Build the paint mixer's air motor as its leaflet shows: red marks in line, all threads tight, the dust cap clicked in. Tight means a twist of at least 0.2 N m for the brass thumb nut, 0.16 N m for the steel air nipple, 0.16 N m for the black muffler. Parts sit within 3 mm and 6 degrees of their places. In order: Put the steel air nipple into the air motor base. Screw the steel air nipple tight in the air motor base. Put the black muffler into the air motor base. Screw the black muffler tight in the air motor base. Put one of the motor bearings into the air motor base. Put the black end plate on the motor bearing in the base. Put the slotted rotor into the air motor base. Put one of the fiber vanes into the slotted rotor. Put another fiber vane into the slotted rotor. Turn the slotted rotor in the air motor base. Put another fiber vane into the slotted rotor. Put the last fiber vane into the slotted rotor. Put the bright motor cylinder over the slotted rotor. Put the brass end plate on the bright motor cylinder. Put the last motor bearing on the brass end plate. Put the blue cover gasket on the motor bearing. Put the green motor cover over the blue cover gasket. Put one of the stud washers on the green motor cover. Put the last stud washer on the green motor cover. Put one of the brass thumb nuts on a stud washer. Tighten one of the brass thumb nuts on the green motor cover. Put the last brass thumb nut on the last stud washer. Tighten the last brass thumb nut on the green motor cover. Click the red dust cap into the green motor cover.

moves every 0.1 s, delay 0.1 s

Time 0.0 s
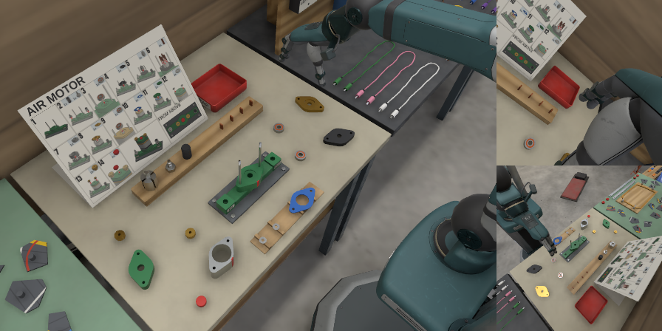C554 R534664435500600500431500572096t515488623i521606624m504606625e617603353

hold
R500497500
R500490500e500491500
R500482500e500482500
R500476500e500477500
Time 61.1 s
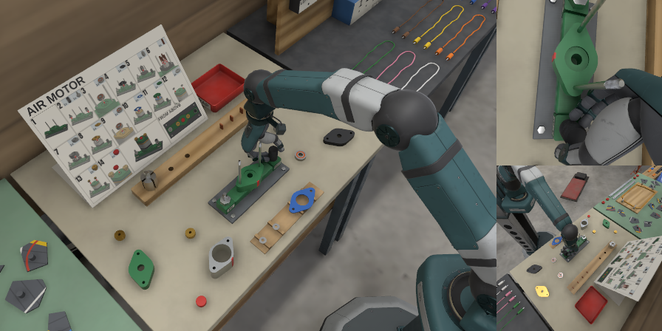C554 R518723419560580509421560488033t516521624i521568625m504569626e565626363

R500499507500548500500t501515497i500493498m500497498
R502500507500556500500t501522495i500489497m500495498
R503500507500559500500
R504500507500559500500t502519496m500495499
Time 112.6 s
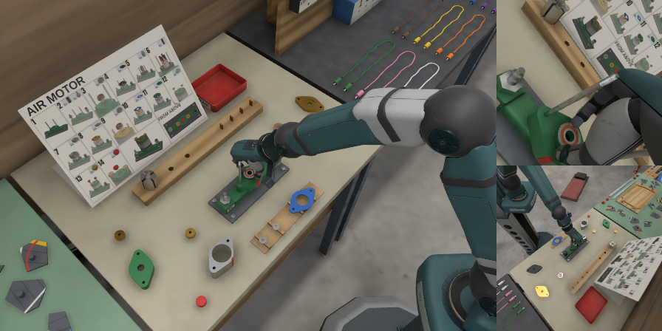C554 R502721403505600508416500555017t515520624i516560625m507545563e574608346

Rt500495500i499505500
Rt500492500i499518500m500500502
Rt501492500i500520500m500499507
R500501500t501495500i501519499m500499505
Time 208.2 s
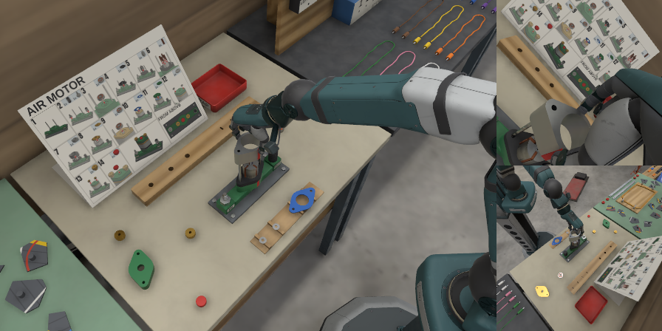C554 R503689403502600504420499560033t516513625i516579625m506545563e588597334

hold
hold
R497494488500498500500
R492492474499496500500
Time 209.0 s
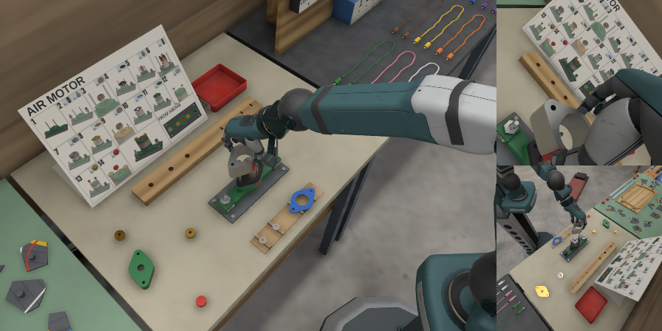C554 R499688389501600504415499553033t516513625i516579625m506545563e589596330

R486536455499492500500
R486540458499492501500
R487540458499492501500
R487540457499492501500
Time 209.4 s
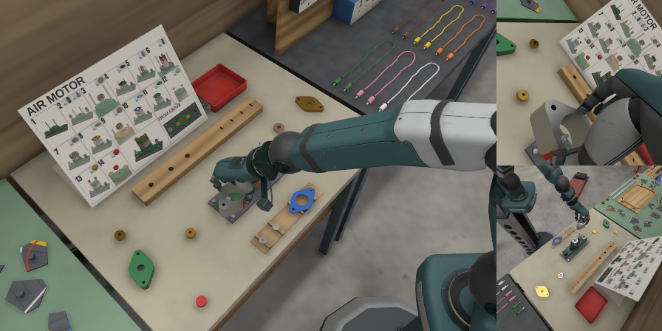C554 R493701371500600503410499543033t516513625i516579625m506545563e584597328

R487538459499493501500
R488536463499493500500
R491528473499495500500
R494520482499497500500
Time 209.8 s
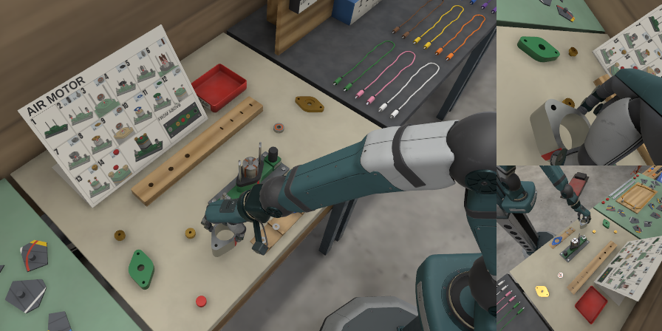C554 R488718356499600502406499533033t516513625i516579625m506545563e574602327

R497512488
R498508491500499501500
R499507494
R500507497
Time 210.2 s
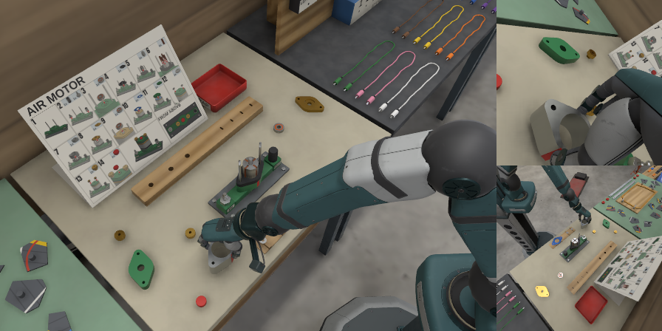C554 R486725350499600501405499530033t516513625i516579625m506545563e569605327

R500508499500500500500
R501508499
Rt500528494
hold
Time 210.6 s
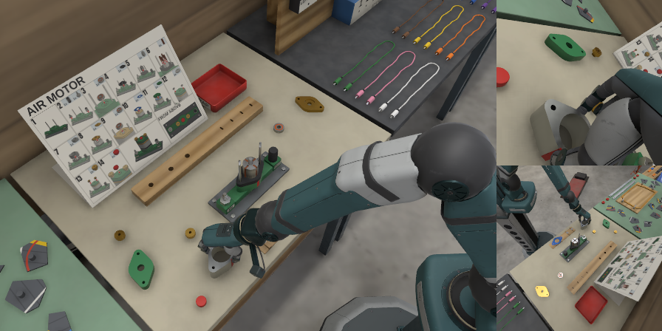C554 R486729349499600501404498529033t516513625i516578625m506545563e566606328

R500499500
hold
R500501500t501521496i502480496
Rt500507499i500493499
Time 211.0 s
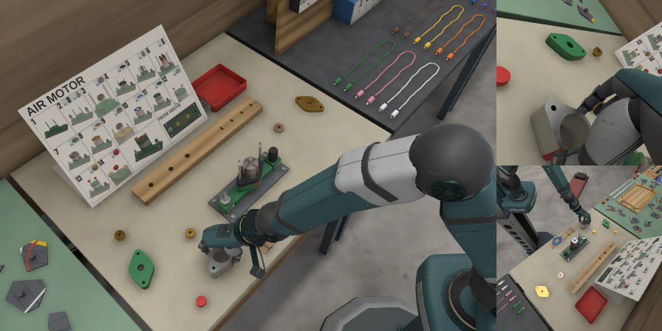C554 R486729349499600501404498529034t515513624i516579625m506545563e566606328

Rt500499500i500501500
Rt500497500i500503500
Rt500495500i500505500
Rt500490500i500511500m500499505
Rt500493500i500508500m500498507
Rt500497500m500499509
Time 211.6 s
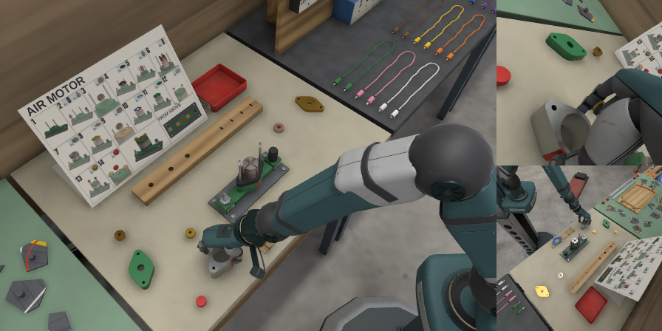C554 R486729349499600501404498529042t515507624i515585625m506544564e566607328

R500498500
R501489501m500501504
R501478504t500501500m500501503
R502469513500502500500t500505500i500495500m500500501
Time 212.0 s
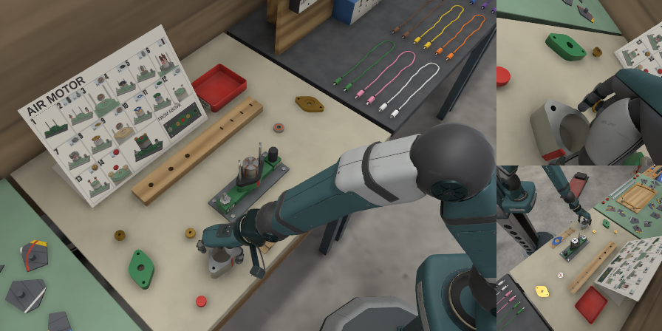C554 R486728350499600501404499529048t515504624i515590625m506543573e567606328

R503466522500505500500m500500501
R505462529500506500500t500505500i500495500
R507458534500507500500t500504500i500496500m500500499
R508456537500508500500t500504500i500496500m500500501
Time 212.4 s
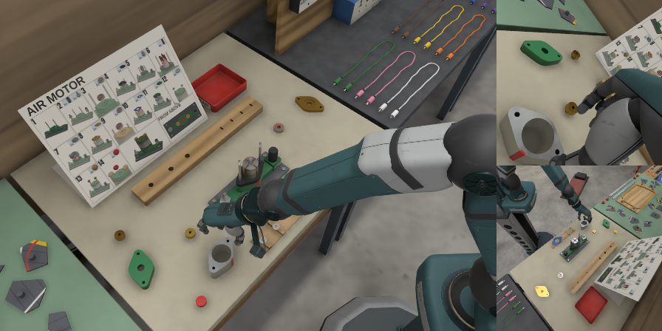C554 R488714357499600501406498535041t515508624i515585625m506544574e576601327

R508458539500508500500t500502500m500500499
R508464544499510500500t500506500i500493500m500500497
R510472549498512500500t500509500i500490500m500500501
R514484554498515501500t500511500i500489500m500500501
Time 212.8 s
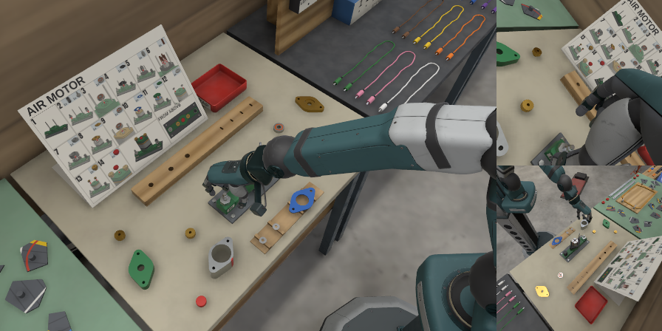C554 R491696375498600500412498548033t515513624i515579625m506544572e585597329

R517495555498516502500t500510500i500491500
R516506546498514502500t500509500
R513514534499510502500t500503500i500496500
R508521519500505501500t500503500
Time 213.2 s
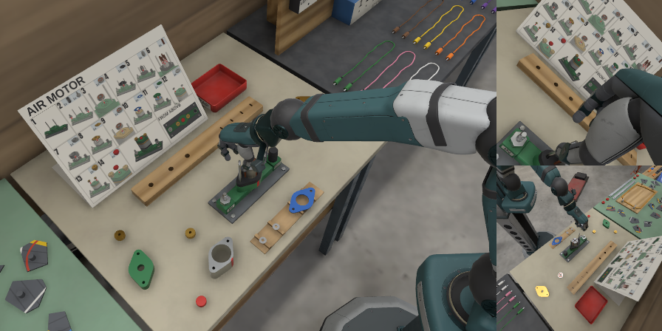C554 R496694392496600497423498563017t515524624i515569626m506543574e585598333

R504526508t500502499i500495499
R501527502t500502500i500499500
R501527500t500503499i500496499
R501523501t500499500i500501500
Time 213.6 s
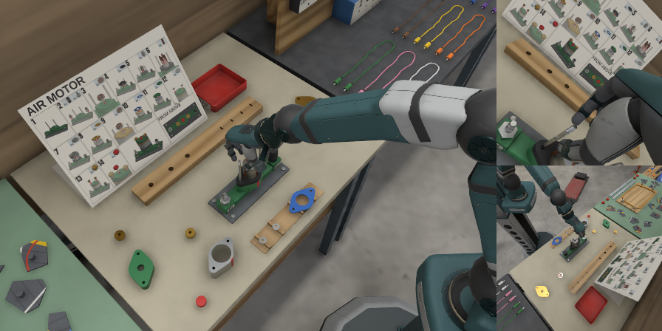C554 R498703397495600497425498567012t515527624i516565625m506543574e581601338

R501520501t499500500
R500517501
R500515501
R500510500
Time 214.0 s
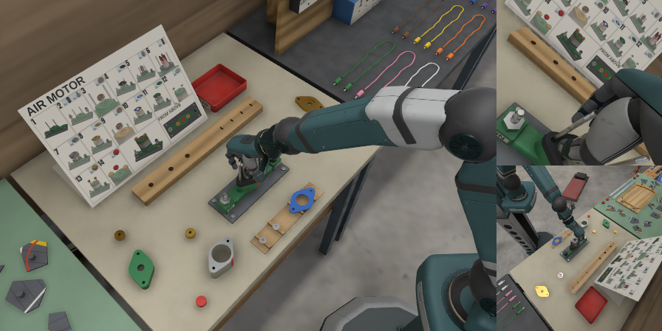C554 R498712398495600498425498567012t515527624i516566625m506544574e578604341

R500504500i499500500
hold
hold
hold
R499500502
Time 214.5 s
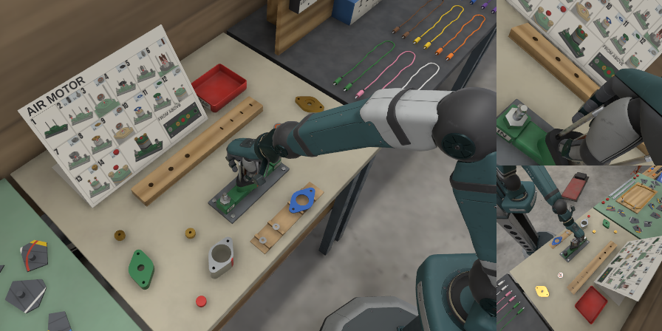C554 R498715398495600498425498567012t515527624i515566625m506544574e576605342

R498500503
R497500503
R497500503
R497500503500501500500
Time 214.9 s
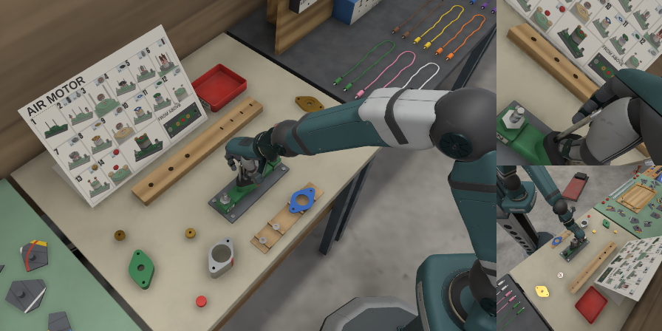C554 R497715399495600498425498567012t515527624i515566625m506544574e576605342

R498500503
hold
R500500500500500500500
hold
Rt501500500
hold
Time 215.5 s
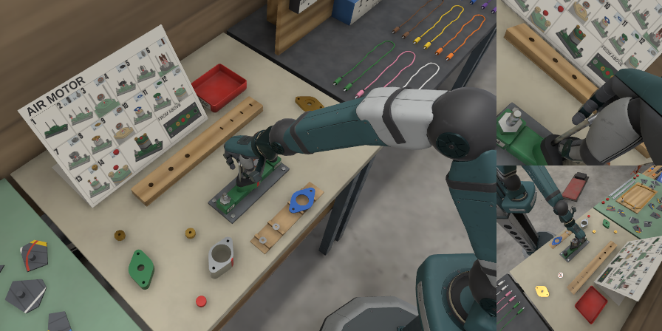C554 R496715400495600497426498567012t515527624i515566625m506544574e575606343

R500499501
R501499502
R502500502
R502500502500501500500
hold
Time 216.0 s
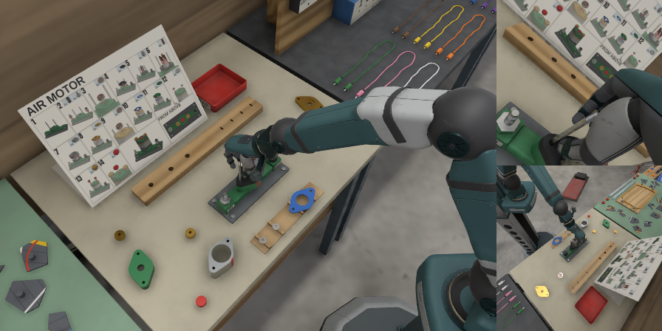C554 R497715400495600498426498567012t515527624i515566625m506544574e576606343

hold
hold
R500500498t499500500
R500500497500499500500
R500500494
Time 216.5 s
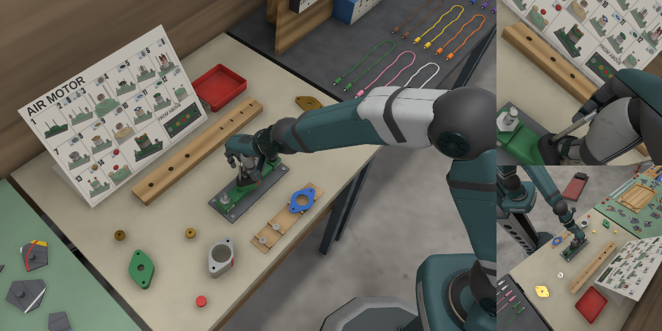C554 R497714400495600497426498568013t516527624i515566625m506544574e576605343

R501498493500499500500
R501492493
R501485495
R501478497
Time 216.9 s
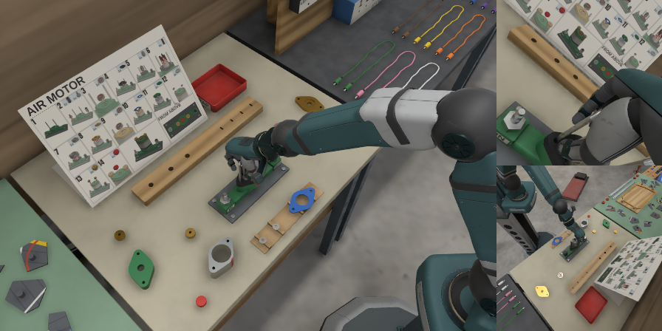C554 R497713398495600497426498567013t515527624i515566625m506544574e577604341

R501472498i500501500
R499464498500499500500
R497460495501498499500t500493500i500507500
R492467480502492498500t500492500i500508500
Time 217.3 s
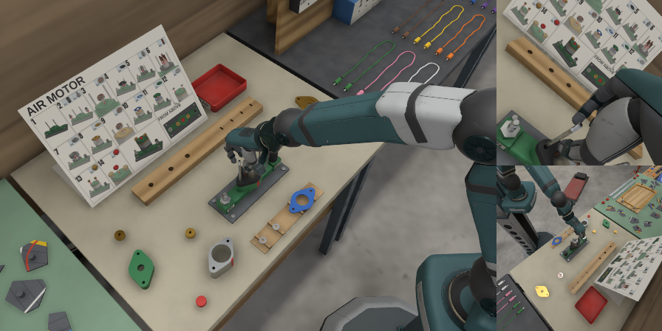C554 R497702397495600497425498566013t515527624i515567625m506544574e582601337

R488480464504486497500t500494500i500506500
R488498461503487497500t500494500i500505500
R492513465501491499500t501495500i500505500
R492525462499493500500t501493500i500506500
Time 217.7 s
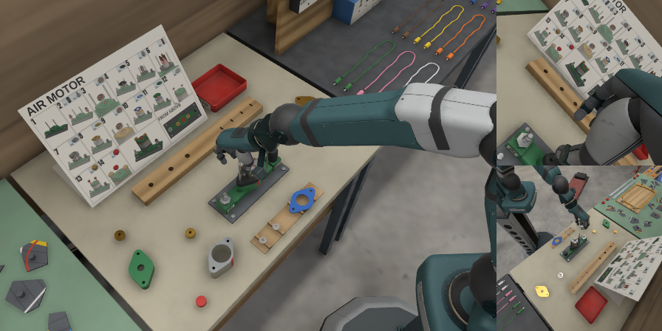C554 R494693386498600501416498555024t515520624i515574625m506544574e585597331

R490530454498493501500t500495500i500505500
R489531451498492501500t500493500i500507500
R490530452499492500500i500505500
R493530454499492500500t500493500i500507500
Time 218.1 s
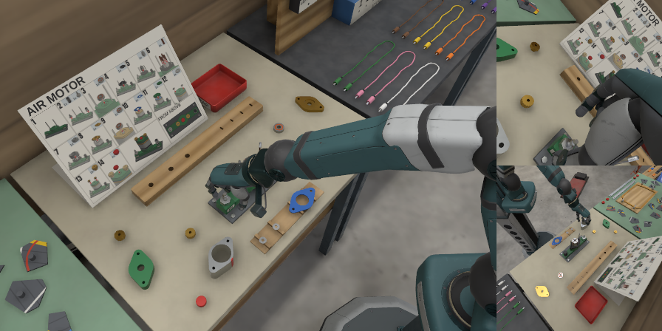C554 R490704369497600500411498546034t515513624i515581625m506544574e581598329

R494530457499492501500i500504500
R494526466499494501500t500495500i500504500
R495521477499496500500
R496518487i500502500
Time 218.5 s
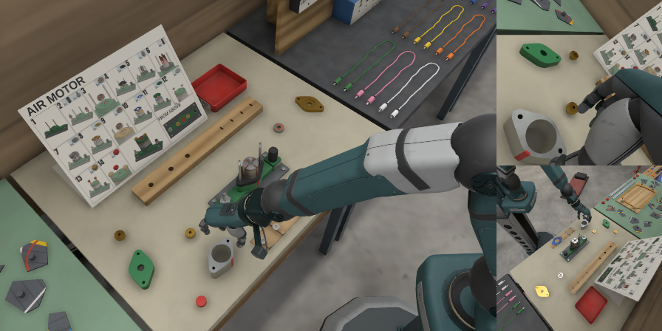C554 R488716353497600499407498536044t515506624i515587625m506544574e575601326

R498518494
R499512497
hold
hold
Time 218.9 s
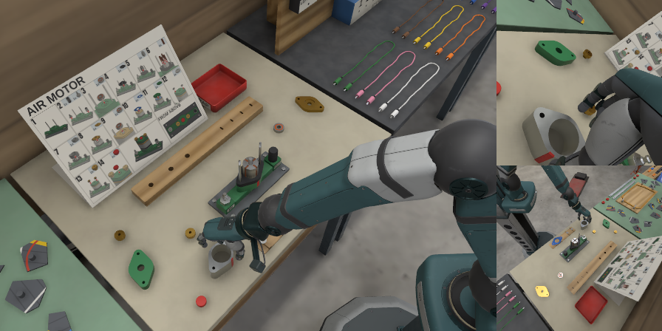C554 R487723350497600498406498534047t515504624i515589625m506544574e570603327

hold
R498504500
R498509499500499500500
R499515499
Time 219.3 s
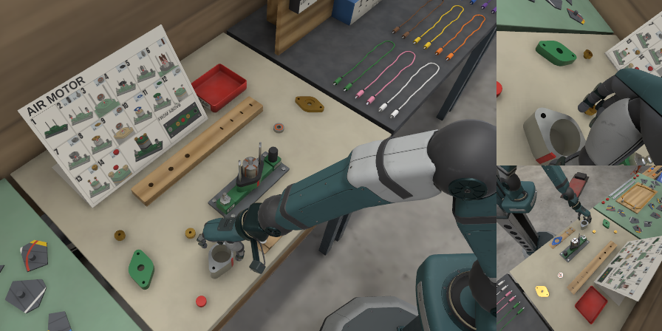C554 R487723349497600498406498534047t515504624i515589625m506544574e570604327

R500517500
R501513501
R500506501
hold
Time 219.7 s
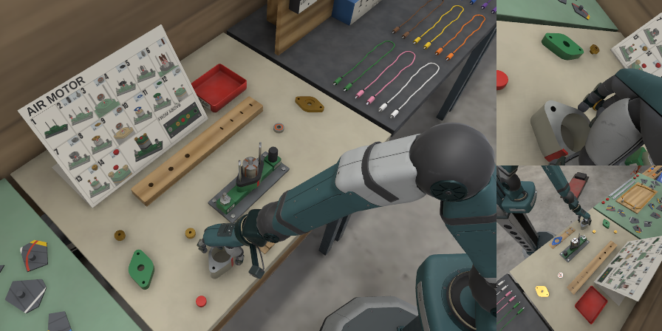C554 R486729349497600498406498534047t515504624i515589625m506544574e566607328

hold
Rt500505500i500494500
hold
Rt500505500
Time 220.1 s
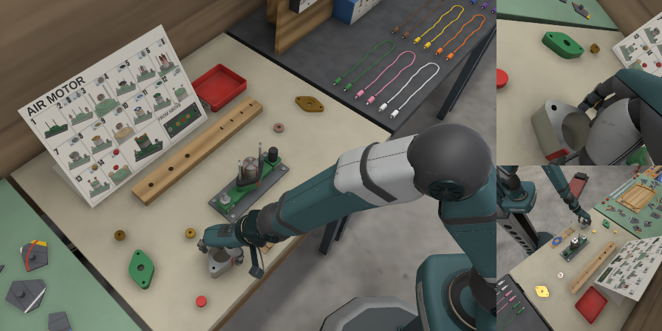C554 R486730349497600498406498534044t515506624i515586625m506544574e566607328

Rt500505500i500495500
R500500500500500500500t500504500i500495500
Rt500504500i500495500
Rt500499500i500500501
Rt501508500i501491500m500500499
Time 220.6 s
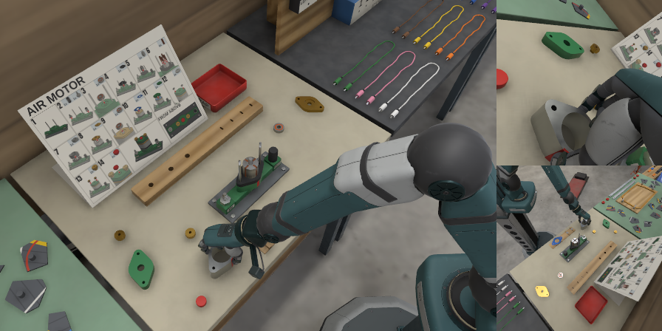C554 R486730349497600498406498534037t515511624i515582626m506544574e566607328

Rt501518498i502481497m500500497
Rt502527496i503473494
R500499500m500500497
R501493500t502528495i502473494m500500497
R501488499m500500497
R501488500m500500497
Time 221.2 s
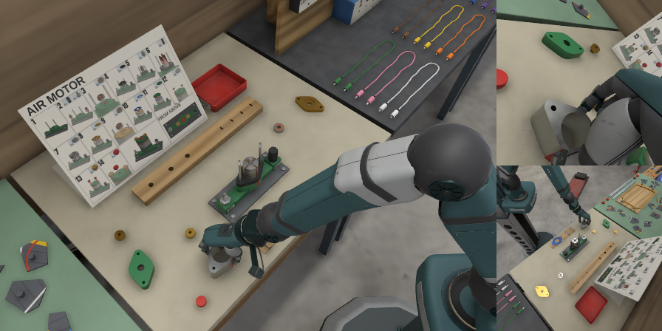C554 R487729349498600498406498534033t515513625i516579626m506544570e566606328

Rt502528494m500500497
R500496500
Rm500500497
R500495501
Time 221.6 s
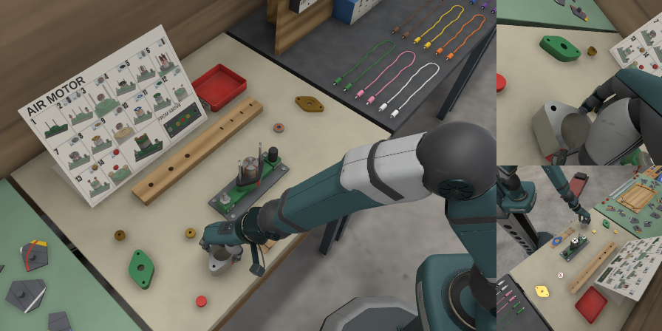C554 R487727349497600498406498534033t515513625i514579625m506544567e568605327

R503487507500501500500
R506476515501503500500m500501498
R510466525501504500500
R512460534502506500500
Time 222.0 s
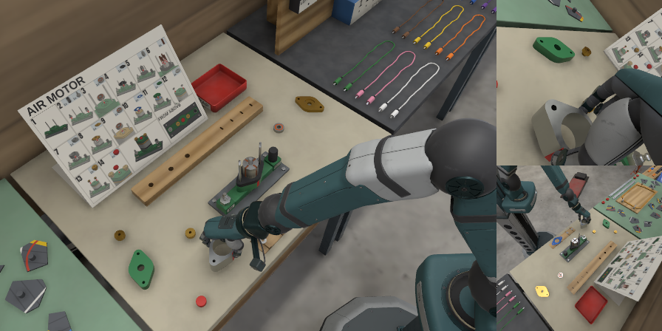C554 R488722352497600498407498536033t516513625i514579625m506544564e571603327

R512457538502507500500
R512456539502507500500
R513457540502507499500
R513459541502507499500
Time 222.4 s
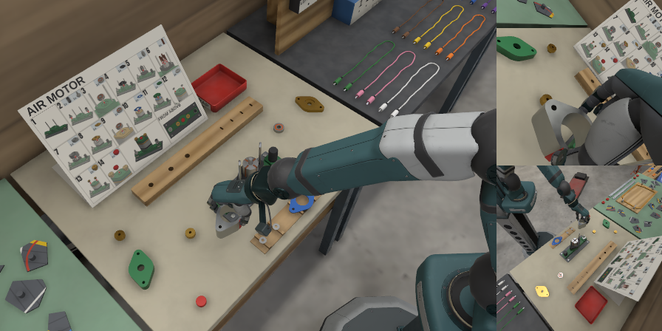C554 R492706366497600501410497543033t516513625i514579625m506545563e583598327

R513462543502507499500
R514466544502507500500t500527495
R516472546502507499500
R517477547502507499500
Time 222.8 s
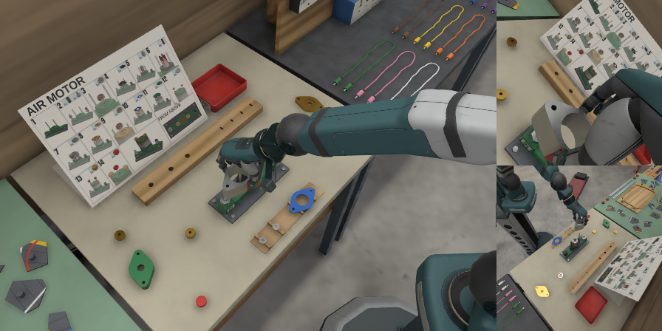C554 R497691383498600503415497552033t516513625i514579625m506545563e589595328

R513484541502506499500
R509491530502504500500
R506499519
R504504512501501500500
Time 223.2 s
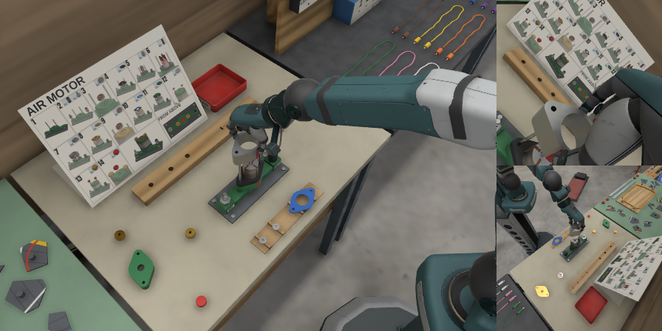C554 R502685399499600505419496559034t515513625i514579625m506545563e590596331

R502508506
R501509503
R501506500
hold
